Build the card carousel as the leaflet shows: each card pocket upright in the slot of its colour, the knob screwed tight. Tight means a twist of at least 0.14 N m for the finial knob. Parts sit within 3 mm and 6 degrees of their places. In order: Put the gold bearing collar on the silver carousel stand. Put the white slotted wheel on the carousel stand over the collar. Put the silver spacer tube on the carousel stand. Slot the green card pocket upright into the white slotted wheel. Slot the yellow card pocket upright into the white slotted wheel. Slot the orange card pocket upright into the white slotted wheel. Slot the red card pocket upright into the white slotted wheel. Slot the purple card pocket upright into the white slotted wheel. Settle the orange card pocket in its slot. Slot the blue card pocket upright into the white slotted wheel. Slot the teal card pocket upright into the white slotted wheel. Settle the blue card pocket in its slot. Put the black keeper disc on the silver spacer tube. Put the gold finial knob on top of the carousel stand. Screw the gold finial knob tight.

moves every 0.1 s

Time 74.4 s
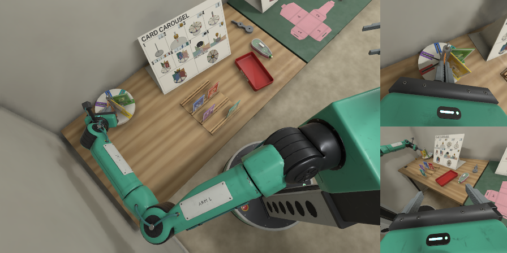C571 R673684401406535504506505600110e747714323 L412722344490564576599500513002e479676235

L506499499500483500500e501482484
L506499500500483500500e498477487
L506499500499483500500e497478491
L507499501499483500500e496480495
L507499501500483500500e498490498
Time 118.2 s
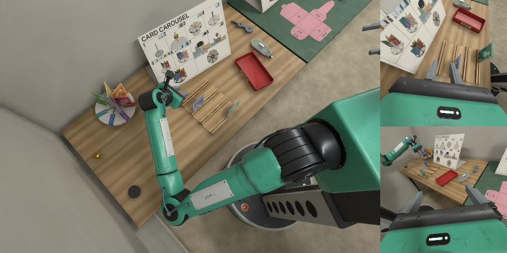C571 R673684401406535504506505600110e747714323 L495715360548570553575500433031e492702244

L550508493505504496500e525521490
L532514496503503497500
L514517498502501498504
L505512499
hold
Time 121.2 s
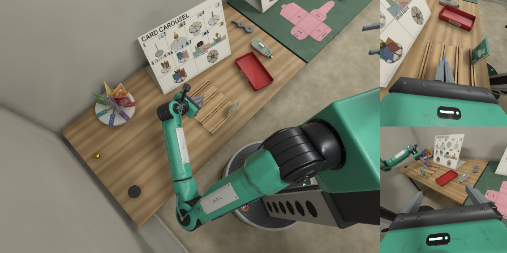C571 R673684401406535504506505600110e747714323 L510728358555564553570499428002e502710240

L488473493500498501500
L476472486500495501500e496490490
L464480479500493500500e501492485
L457491476501492499500
L453496475500491499500
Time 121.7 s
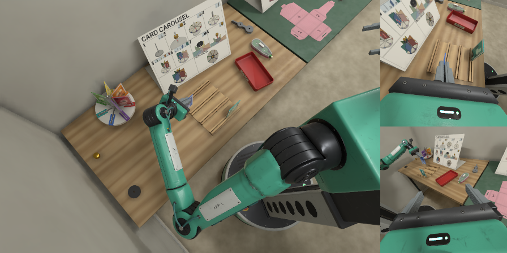C571 R673684401406535504506505600110e747714323 L495717350549564559577500436002e501705234

L453496475500491500500
L453496475500491501500
L453496474500490501500
L453496474500490500500
L453496474500491500500
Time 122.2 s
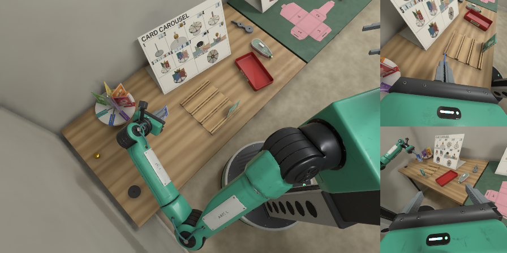C571 R673684401406535504506505600110e747714323 L469715336538564567587500450002e502702227

L453496475500491500500e497496498
L452496475499491500500e496496500
L451496478499490501500
L450496483500490501500
L449496494500489500500
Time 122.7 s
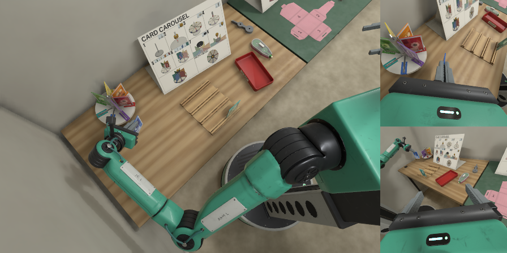C571 R673684401406535504506505600110e747714323 L442713324526564572594500466002e499699228

L448496507500489500500
L451496520500489501500
L455496528500490501500
L460499532500491501500
L466503532500491501500
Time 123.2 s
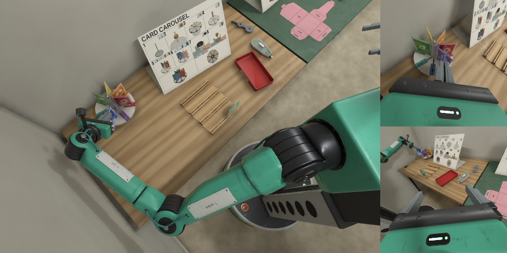C571 R673684402406535504506505600110e747714323 L415712334512564576599500484002e485691241

L481508526
L494511518
L500507508500499500500
hold
L502499500
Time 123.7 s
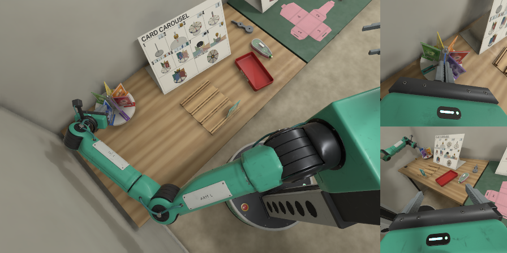C571 R673684401406535504506505600110e747714323 L410716342508564576599500490002e481690247

hold
L501499500
hold
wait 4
L502502502
L502506504
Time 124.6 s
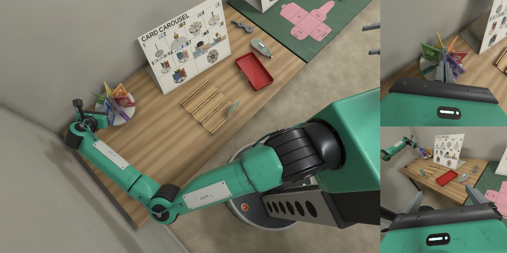C571 R673684401406535504506505600110e747714323 L410716343508564576599500489002e481690248

hold
L501500500
hold
hold
hold
L502501500
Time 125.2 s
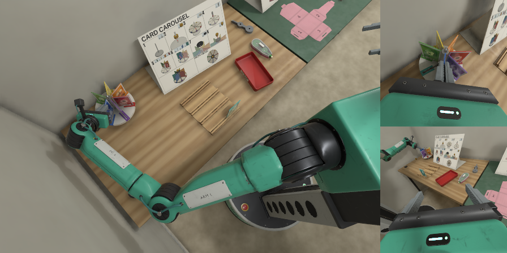C571 R673684401406535504506505600110e747714323 L410718344508564576599500490002e481690248

L502504500
L501506500
L501507500
L501507499
L501505499
